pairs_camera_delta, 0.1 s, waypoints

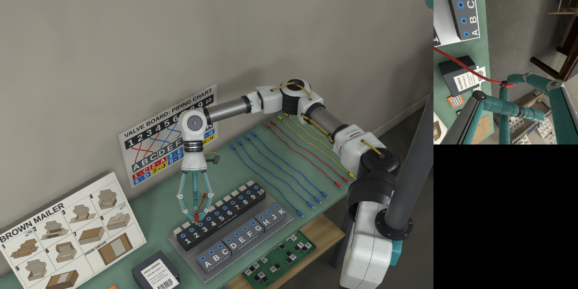R -64 222 1530, 3 99 10, 4 10 -99, 38, tips 0 54 154, 12 3 200, -10 2 200. Base. Camera 1565, -2 -67 -74

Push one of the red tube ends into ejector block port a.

position x=+21 y=+23 z=+9 rotation rx=+11.6 ry=-7.4 rz=-6.0 grip=-15 thumb thumb_x=+0 thumb_y=+0 thumb_z=+0 index index_x=-9 index_y=-2 index_z=-3 middle middle_x=+8 middle_y=-1 middle_z=-3 | base forward=+0 left=-1 turn_left=+0.0
